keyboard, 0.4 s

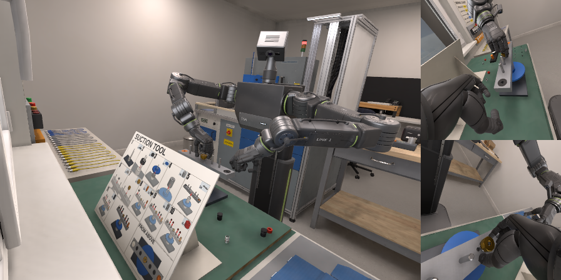R -5 298 830, -1 100 0, 95 1 -31, 21, tips 12 16 105, 13 62 105, 5 37 62, -8 34 55, -17 33 50. L 134 291 677, 6 96 26, 97 0 -23, 17, tips 14 -19 90, 14 -60 92, 5 -37 62, -8 -34 55, -18 -33 50. Base. Camera 1273, 2 27 96, 100 -8 0

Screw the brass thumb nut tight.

R> q26 L> d1
